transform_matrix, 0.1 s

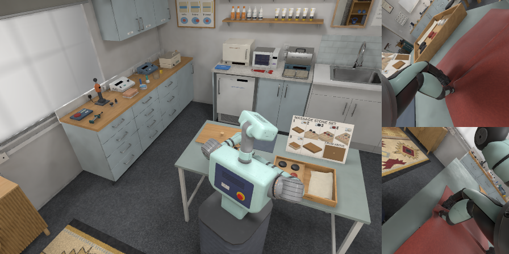R 326 191 16, -1 0 -100, -27 96 0, 2, tips 14 37 101, 17 51 105, 4 53 104. L 513 243 15, 0 0 -100, -28 96 0, 3, tips 14 -28 104, 18 -44 105, 6 -44 104. Base. Camera -720 -444 1296, 56 61 -57, 70 -71 -6
right matrix: -0.962 -0.274 -0.005 0.326 -0.274 0.962 0.003 0.191 0.004 0.004 -1.000 0.016; gripper: 0.002; thumb: 0.014 0.037 0.101; index: 0.017 0.051 0.105; middle: 0.004 0.053 0.104
left matrix: -0.961 -0.275 0.003 0.513 -0.275 0.961 0.000 0.243 -0.003 -0.001 -1.000 0.015; gripper: 0.003; thumb: 0.014 -0.028 0.104; index: 0.018 -0.044 0.105; middle: 0.006 -0.044 0.104
base: 0.000 0.000 0.000

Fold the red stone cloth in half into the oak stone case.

right matrix: -0.961 -0.275 -0.004 0.326 -0.275 0.961 0.000 0.191 0.003 0.001 -1.000 0.015; gripper: 0.000; thumb: 0.017 0.063 0.086; index: 0.016 0.025 0.092; middle: 0.004 0.043 0.100
left matrix: -0.961 -0.276 0.003 0.514 -0.276 0.961 0.001 0.245 -0.003 0.000 -1.000 0.015; gripper: 0.000; thumb: 0.018 -0.065 0.084; index: 0.015 -0.019 0.091; middle: 0.004 -0.033 0.099
